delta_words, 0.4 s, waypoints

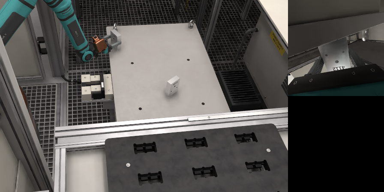R -100 1290 1538, 78 0 62, -62 0 78, 73. Camera 1795, 5 76 64, 100 -6 0

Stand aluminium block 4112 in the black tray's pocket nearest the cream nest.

R up 1 tipaway 0 open 25
